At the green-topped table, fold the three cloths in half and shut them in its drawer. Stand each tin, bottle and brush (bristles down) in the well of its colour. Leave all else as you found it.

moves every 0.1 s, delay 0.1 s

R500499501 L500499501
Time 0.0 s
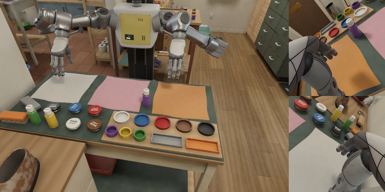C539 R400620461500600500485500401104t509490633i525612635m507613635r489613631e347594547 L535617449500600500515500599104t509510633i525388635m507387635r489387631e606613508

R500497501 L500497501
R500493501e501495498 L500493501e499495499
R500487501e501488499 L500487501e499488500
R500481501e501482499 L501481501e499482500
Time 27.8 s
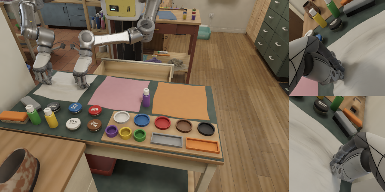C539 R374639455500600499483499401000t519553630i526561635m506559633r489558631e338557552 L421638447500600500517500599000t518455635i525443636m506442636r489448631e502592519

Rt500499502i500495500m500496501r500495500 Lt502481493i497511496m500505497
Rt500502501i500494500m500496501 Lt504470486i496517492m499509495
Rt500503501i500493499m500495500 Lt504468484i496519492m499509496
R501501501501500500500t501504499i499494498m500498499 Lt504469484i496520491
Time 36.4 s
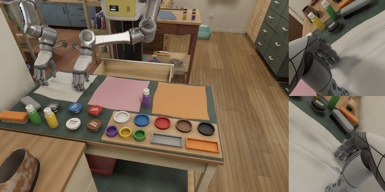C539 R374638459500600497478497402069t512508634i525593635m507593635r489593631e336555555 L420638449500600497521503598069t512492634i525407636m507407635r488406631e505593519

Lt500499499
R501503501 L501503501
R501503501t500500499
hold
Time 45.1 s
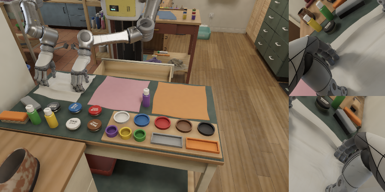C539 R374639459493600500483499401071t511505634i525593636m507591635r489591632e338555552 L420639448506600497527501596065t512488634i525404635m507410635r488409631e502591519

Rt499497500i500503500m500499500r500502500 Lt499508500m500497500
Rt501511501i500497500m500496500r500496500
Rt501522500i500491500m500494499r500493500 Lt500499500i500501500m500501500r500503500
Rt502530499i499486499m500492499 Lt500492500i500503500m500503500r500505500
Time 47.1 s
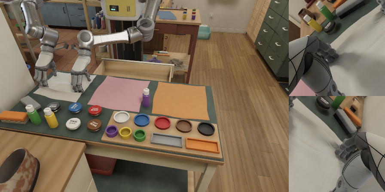C539 R374639459493600499483498401091t509494632i525601635m507600635r488602632e338555552 L420639448506600496527502596090t510505633i525397636m506401635r488399632e502591519

Rt500510502i499494501m500497500r500492500 Lt501485502i500505501m500504500
Rt500508501i500495500 Lt501487501
Rt500506501i500497500 Lt500490501
Rt500504500r500498500 Lt500492500r500501500
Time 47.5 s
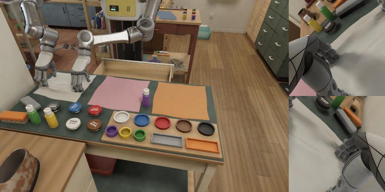C539 R374639459493600500483498401083t510499634i525599635m507598635r489595632e338555552 L420639448506600497527502596080t511498634i525399636m506404635r488404632e502591519

Rr500498500 Lt500495500r500502500
R501501500t500503500 Lt500498500i500501500
R501498500m500499500 L501499500r500502500
R501496500 L501497500t500499500
R500495499r500501500 L501495500500499500500m500499500r500499500
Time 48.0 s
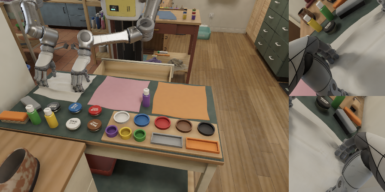C539 R374639459493600500483499401081t510500634i525598635m507597635r489592632e338555552 L420639448506600497527501596078t511496634i525400636m506405635r488406632e502591519

R500494499500499500500t500502500i500498500m500498500r500502500 L502494501t500501499i500499499m500501500r500499500
R500494497500497500500t501505500i500497500m500497500 L501495501499497500500t500498499i500502499
R499496494499496500500t501507500i500496500m500496500r500499500 L501498500499496500500t501496500i500504500m500503500r500502500
R499499492499495500500i500494500m500495500r500496500 L500499500500496500500t501494500i500507500m500505500r500505500
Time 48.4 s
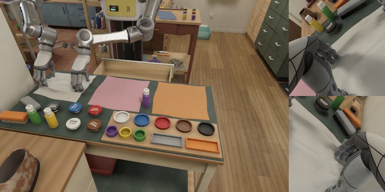C539 R373637457493600500485499401075t511504634i525595635m507595635r489594632e338554552 L420637448506600497525502597076t511496634i525400635m506405635r488406632e502590518

R498500492500495500500t501505500i500494500m500495500r500495500 L500499499500496500500t501494500i500507500m500505500
R500499494t501505500i500495500m500495500r500495500 L499499500500496500500t501495500i500504500m500505500r500505500
R500499497500498500500t501505500i500497500m500496500 Lt501495500i500505500
R501500500t500503500m500499500r500497500 L501500501t500499500i500501500m501500500
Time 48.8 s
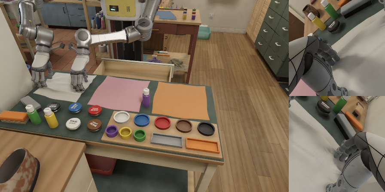C539 R373637454493600499491499400062t512511634i525588635m507589635r489589632e339556552 L419637447507600497519501598063t512489634i525408635m506411635r488411632e499590519

R501501501t500509500i500494500m500498500r500494500 Lt500494500i500504500m500501500
R502502501t501515498i500490499m500496499 L501502501t500499500i500501500
R501503501t501513499m500495500r500495500 L501503501t500498500
R501504501t500507500m500495500r500495500 L501504501t500501500i500502500
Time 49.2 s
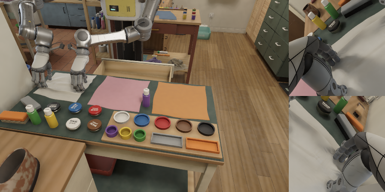C539 R372638453493600499492499400047t514520634i525582635m507586635r489583632e339556551 L419638447507600497518502598056t513484634i525412635m507413635r488413632e499591519

R501503501t499501500i500498500m500496500r500494500 L502503501
Rt499499501i500499501m500497500r500494500
Ri500499501m500497500
Rt499497501r500497500
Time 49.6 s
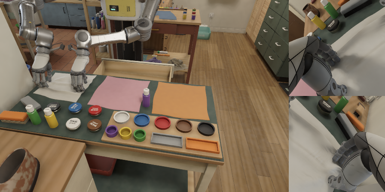C539 R372639453493600499492499400036t515527633i525577635m507580635r489576632e339557551 L419639447506600497518502598056t513484634i525412635m506413635r488413632e499591519

Rm500499500r500499500 Lt500498500i500504500m500503500r500503500
Rt499495500i500503500m500502500r500504500 Lt500496500i500502500m500501500r500505500
Rt499492500i500507500m500505500r500509500 Lt501488499i499507499m500503499
Ri500508500m500505500r500510500 Lt501481497i499511499m500504499r500503500
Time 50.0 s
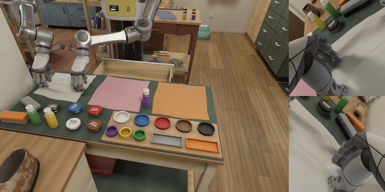C539 R372639453493600499492498400037t515526633i525577635m507580635r489576632e340557551 L419639447506600497518502598054t513484634i525412635m506415635r488416632e499591519

Rt498491501i500507501 Lt501481497m500505499r500502500
Rt498491501i501505500 Lt500488499i500507500m500504500r500504500
Rt498490501i501505500 Lt499499501m500504501r500506500
Rt498490501 Lt498504502
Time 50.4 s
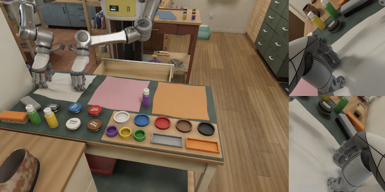C539 R373639453493600499492498400045t514522633i525584635m507584635r489584632e340557551 L419639447506600496518502598031t516466632i524418635m506420634r488420632e499591519

Rt498489501i500501501 Lt499504501m500502500r500505500
Rt499495501i500499501m500499501r500498500 Lt499503501m500502500
Rt500498500i500495500m500498500 Lt499505501i500504500m501500500r500500499
Rt500504499i500497499m500499500r500496500 Lt498508501i500502500m500498500r500495500
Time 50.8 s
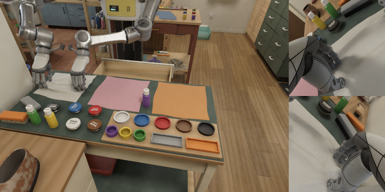C539 R373638453493600499492499400048t514520634i525586636m507583635r489584632e340557551 L419639447506600496518503598032t515469633i525418635m506423635r488426632e499591519

Rt501511498i499494499m500498499r500496500 Lt498511501i500501500m500496500r500493500
Rt501514498i499493499m500497499 Lt498510501i500501500r500494500
Rt501512499 Lt499509500
Rt500506499m500498500r500498500 Lt499509500
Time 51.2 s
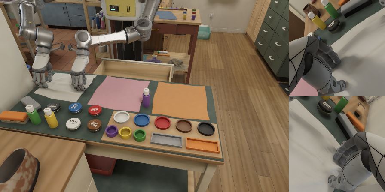C539 R373639453493600499492498400035t515530632i525582635m507580634r489580632e340557551 L419638447506600496518502598040t514475634i525418636m507419635r488419631e499591519

Rt499500501i500496500m500498501r500496500 Lt499509500
Rt499498501i500497500
Rt499497501 Lt500501501i500502500m500501500r500501500
Rm500499500r500497500 Lt500496500r500504500
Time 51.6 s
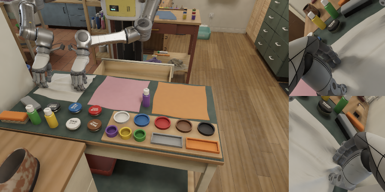C539 R373639453493600499492498400031t516532633i525580635m507578635r489576632e339557551 L419638447506600496518502598048t513483634i525418636m507419635r488418631e499591519

Rm500499500 Lt501485498i500508499m500503499r500505500
Rt499496501 Lt502475495i499514497m500506498r500504500
Rt499497501i500498500m500499500 Lt502471493i499518496m500508498r500503500
Rt499501500i500496500m500498500 Lt501479494i499518497m500508499r500504500
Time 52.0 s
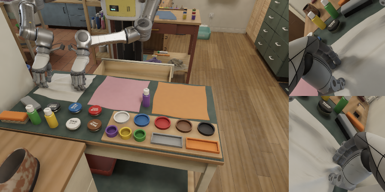C539 R373639453493600499492498400031t516532633i525579635m506577635r489573632e340557551 L419639447506600496518502598025t516465631i524423634m507424634r488423631e499591519

Rt500504499i500495499 L501501502t500488496i499512497m500507499r500506500
Rt500511497i500490499m500496499 Lt498496500i499508499m500506500r500507500
Rt501515496i499488498m500495499r500499500 Lt496522507i501491503m500497502r500499500
Rt501513496r500498500 Lt495527508i502488504r500497500
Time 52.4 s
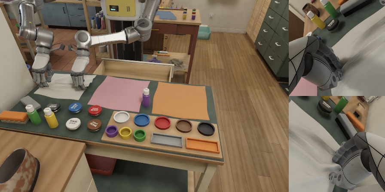C539 R373639453493600499492498400021t517537632i525575635m506574635r489573632e339557551 L419639447507600497518502598001t519451628i523436633m507432633r488430631e498591520

Rt500512496i499489498m500494499r500497500 Lt497514505i501492503m500497502r500501500
Rt499507498r500497500 Lt500498501i501498501m500501501r500506500
Rt499503500i500495499r500497500 Lt500494499i500501500m500502500
Rt498498502i500498500r500496500 Lt500495499m500502500r500504500
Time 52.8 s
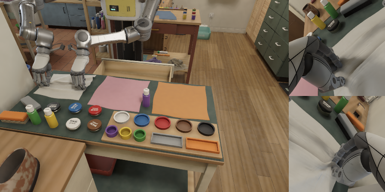C539 R373639453493600499492498400001t519550628i524566634m506567633r489570632e339557551 L419638447507600497519502598021t516467634i525430635m507429635r488431631e498591519

Rt498494503i500500501m500500501 Lt500497499
Rt498493503i500501501r500497500 Lt500499500
Rt498493503 Li500499501r500501500
Ri501502501r500498500 Lt500501501
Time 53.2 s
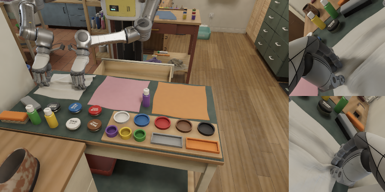C539 R373639453493600499492498400007t518544632i524566634m507567634r489566632e339557551 L419639447506600497518502598017t516464633i524431635m507430635r488434631e498591519

Rt499496502i501503501 Li500499500
Rm500500501r500498500 Lr500501500
Rt499495501 Li501500500m500501500
Lr500501500
hold
L502502501501500500500
R501502502499500501500t499494502m500501500r500502500 L501501501503500499500t499504500i500499500m500499500r500497500
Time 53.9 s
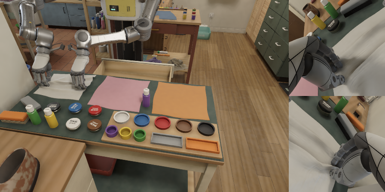C539 R373639453493600499492498400010t517541633i524566634m506567635r489563632e340557551 L419638447507600497518502598016t516463634i525431635m506431635r489436631e498591519

R501501502497500501500t499493502i500501501m500499500r500504500 L501500501504500499500t499506500i500499500m500498500r500494500
Rt499492502 L501500503t499509500i500495500m500494500r500490500
R500502502498500500500t499496501m500497500r500499500 L502501505502500500500t499504500i500498501m500498500r500495500
Rt499496501m500501500 L502501506t499505500i500495501m500496500r500495500
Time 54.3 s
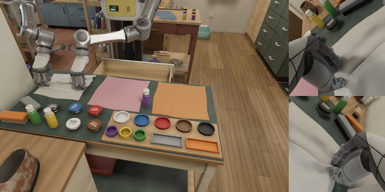C539 R373639453493600496492495400010t517540633i524567635m506566635r489567632e339557552 L419638448507600501518498598027t515471634i525428635m507428635r488428631e497590519

R501502502499500500500t500505499i500496499m500498499r500496500 L502501506t500502500m500498500
R501502502499500501500t501515495i499489497m500495498 L502502506t499505500i500495500m500495500r500494500
Rt502525489i498484494m500492497 L502502506t500502500i500499500m500498500r500498500
R501502500499500500500t502523489m500493497r500498500 L502502504500500500500t499504500i500497499m500496500r500496500
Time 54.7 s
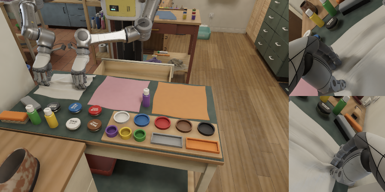C539 R372639454492600494492494401000t518546632i524562634m507563634r489563632e338557552 L420638450507600501518498598036t514475634i525421636m507424635r488423631e499591519

Rt502521490i498488495 L502502503498500500500t499506500i500495499m500494500r500494500
Rt502520490m499495498 L501503503496500500500t499507500i500494499m500493500r500493500
Rt502521490i499487495m499494498r500498500 L501503502496500501500i500494500
Rt502521490 L501502501496500501500
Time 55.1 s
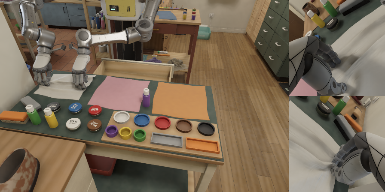C539 R373639454493600493492493401000t518547631i524562634m506561633r489561632e338557552 L420638450507600497518502598047t514480634i525416635m507417635r488416631e500592520

Rt502521490 L501503501t500503500i500500501
Rt502521490i498486495 Li500503500
Rt502521490 L501504501499500500500t500499500i500503500m500503500r500503500
R501501501t502521490 Lt500501501i500501500m500501500
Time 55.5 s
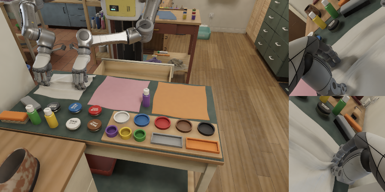C539 R372639454493600493492493401000t518548631i525562634m506560633r489560632e338557552 L420638450506600494518504598049t513481633i525415635m507416635r488415631e501593520

Rt502521490m500494498r500499500 L501504500t500493500i500503500m500502500r500505500e500499500
Rt502521490 L501504499t501482497i499509499m500504499
Rt502521490i497485494 L501504498t502478496i499511499m500506499r500503500
R501501500t502521490 L501504498498500501500t503468492i499515497m500508498r500502500
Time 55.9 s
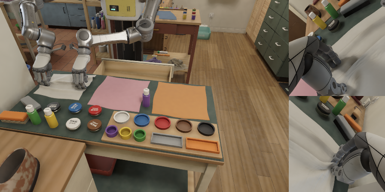C539 R372639454493600493492493401000t518548631i525562634m506560634r489559632e338557552 L420638450506600494518504598041t514478633i524421635m507420635r488421631e501592519

Rt502522490 L501503498t501479495i500510498m500507499r500505500
Rt502522490m500494498r500499500 Lt501483494i499513497m500509498r500506500
Rt502522489 L501501500499500500500t499490497i499512497m500508499r500507500
Rt502522489 Lt499493498i499511498m500507499r500506500
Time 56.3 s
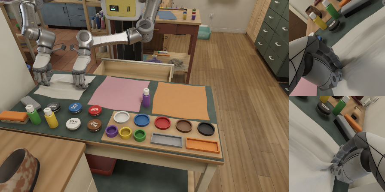C539 R373639453493600493492493401000t518548632i525562635m506560634r489558632e338557552 L420639449506600492518506598000t519449626i524434633m507430633r488426631e501593520

Rt502522489i498484494m500493497 L500500500t499495499i500508499m500505500r500505500
Rt502522489 L501500500t499495499m500505500r500505500
Rt502522489 L501500499499500500500t499492497i499509497m500505499r500505500
Rt502523489r500499500 Lt499492497i499509497m500504499r500505500
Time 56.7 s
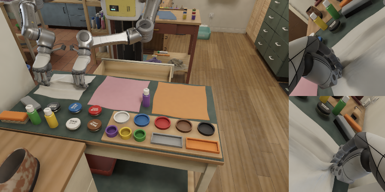C539 R372639453493600493492493401000t518548632i526561635m507560634r489558632e338557552 L420639449506599492518507598000t520447627i524437633m507438633r489433631e501593520

Rt502523489 L500501499t500490496i499511496m500504499r500504500
Rt502523489 Lt500489496r500503500
Rt502523489 L500501499t500489495i499511496m500503500r500502500
Rt502523489 L500501499t500488495i498512496m499503500r500502500
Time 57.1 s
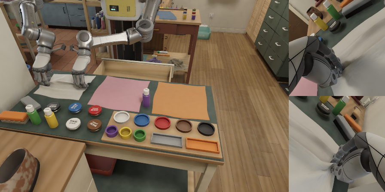C539 R372639453493600493492493401000t518548632i526562635m507560634r489557632e338557552 L420639448506599491518508598000t520446628i524438633m507441632r489438631e501593520

Rt502523489 L500501499499500500500t500488494r500502500
Rt502523489 L501501499t500487494i498513496m500503499r500502500
Rt502523489i496484493m499492497 Lt500486494i499513495m500503499
Rt502523489 Lt500486494r500501500
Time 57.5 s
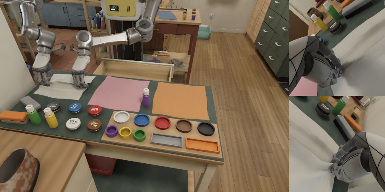C539 R372639454493600493492493401000t518548632i526562635m507560634r489557632e338557552 L419639448506599490518509598000t520447629i524439634m506443632r489440631e501593520

Rt502523489 Lt501485493i498514495m500503499r500501500
Rt502523488 Lt501485493m500503499r500502500
Rt502523488i498483493 Lt501485493
Rt502523488 Lt501484492i498515494m500503499
Rt502523489 Lt501484492r500501500
Rt502523489 Lt501484492m500503499
Rt502523489r500499500 Lt501484492
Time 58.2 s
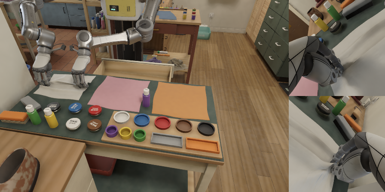C539 R372639453493600493492493401000t518549632i526562635m506560634r489557632e338557552 L420639448506599490518509598000t519447630i525439635m506445633r489443631e501593520

Rt502523489 L500500500501501500500t501484492m500503499
Rt502523488 L499497500501502500500t501483492
Rt502523488 L499494500502502500500t500486493i498514494
Rt502523488 L500491500t499498499i499508497m500497500r500496500
Rt502523488 L501490501501500500500t497511504i499502500m500494502r500494500
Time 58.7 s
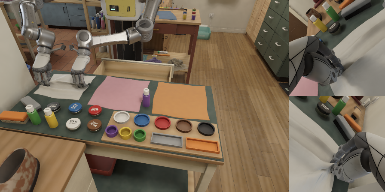C539 R372639453493600493492493401000t518549632i526561635m506560634r489556632e338557552 L419638448506599492520507598000t520445629i525438635m506445633r489443631e501592519

Rt502523488 L501492502501500500500t496520505i500495500m500491502r500492500
Rt502523488 L501494502t497515504i500498500m500494502r500496500
Rt502523488 L501496503501500500500t498511502i500495500m500493501r500495500
Rt502523488 L502497504t500503500i500499500m500498500r500498500
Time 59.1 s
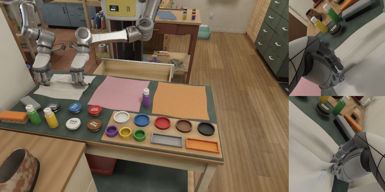C539 R372639453493600493492493401000t518549632i526562635m506560634r489556632e338557552 L419635448506600493520506598009t517461634i525436635m506437635r489436631e501591519

Rt502523488 L502498505501500499500t499505500i500496500m500495500r500495500
Rt502523489 L502499504t500502500i500498500m500499500r500498500
Rt502523488 L501499502501500500500t499505500i500495500m500495500r500495500
Rt502523488 Lt499507500i500493500m500493500r500493500
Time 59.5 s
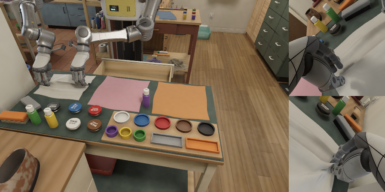C539 R372639453493600493492493401000t518549632i526562635m506560634r489556632e338557552 L419634450506600494520504598017t516466634i525433635m506433635r489432631e501590519

Rt502523488 Lt498509500i500491500m500490500r500491500
Rt502523488 L501500501t498510500i500490500m500490500r500490500
Rt502523488 Lt498511500i500489500m500490500r500489500
Rt502523488 Lt498511499i500489500m500489500r500489500
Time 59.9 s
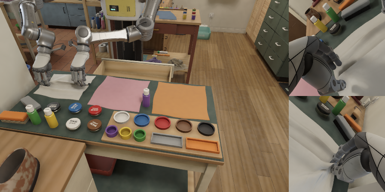C539 R372639453493600493492493401000t518549632i526562635m506560634r489556632e338557552 L419634450506600495520504598037t514476634i525423635m506422635r488422631e501590519

Rt502523488 Lt498511499i500489500m500489500r500489500
Rt502523488 Lt499508500
Rt502523488
Rt502523488
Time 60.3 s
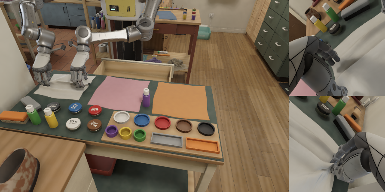C539 R372639453493600493492493401000t518549632i526562635m506560634r489556632e338557552 L419634450506600495520504598061t512488634i525410635m506410635r488410631e501590519

Rt502523488
Rt502523488
Rt502523488
Rt502523488
Rt502523488
Rt502523488
Rt502523488 L501501501
Rt502523488 L501504501
Rt502523488 L501507501
Rt502523488 L501508500
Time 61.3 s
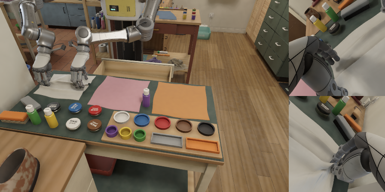C539 R372639453493600493492493401000t518549632i526562635m506560634r489556632e338557552 L419635450506600495520504598066t512491634i525408635m506408635r488408631e501591519

Rt502523488 L501507500
Rt502523488 L501505501
Rt502523488 L501503501
Rt502523488 L501502501
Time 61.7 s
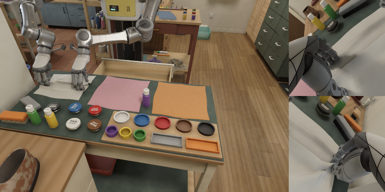C539 R372639453493600493492493401000t518549632i526562635m506560634r489556632e338557552 L419638450506600495520504598066t512491634i525408635m506408635r488408631e501592519

Rt502523488 L501503501t500499500i500501500r500503500
Rt502523488 Lt500493500i500503500m500502500r500506500
Rt502523488 Lt501488499i500506500m500503500
Rt502523488 Lt501485499i499508500m500504500
Rt502523488 Lt502478497i499510499m500506499r500503500
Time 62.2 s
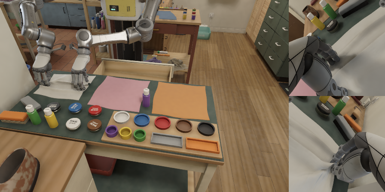C539 R372639453493600493492493401000t518549632i526562635m506560634r489556632e338557552 L419638450506600496520503598063t512489634i525411635m506410635r488413631e501592520

Rt502523488 Lt502475497i499510499m500507499r500504500
Rt502523488 Lt501481497i500507499m500506499r500505500
Rt502523488 Lt499506501i501495501m500501501r500501500
Rt502523488 Lt498514502r500499500
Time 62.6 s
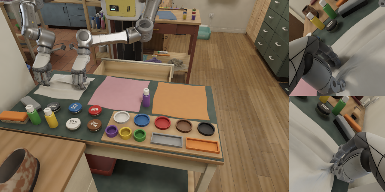C539 R372639453493600493492493401000t518549632i526562635m506560634r489556632e338557552 L419639450506600495520503598034t515470632i524423634m506417634r489417631e501593520

Rt502523488 Lt497517502i501491501
Rt502523488 Lt498513502i501497501m500502500r500502500
Rt502523488 Lt498512502i500501500r500502500
Rt502523488 Lt499502501i500502500m500501500r500503500
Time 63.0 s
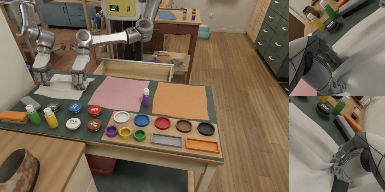C539 R372639453493600493492493401000t518549632i526562635m506560634r489556632e338557552 L419638449506600495520504598045t514477633i525415636m506417635r489417631e501592520

Rt502523488 Lt499503501i500503500m500501500r500501500
Rt502523488 Lt500502500m500501500r500501500
Rt502523488 Lt500501500i500504500m500503500r500502500
Rt502523488 Lt500497500m500501500r500505500
Rt502523488 Lt500492499i499505499m500502500r500505500
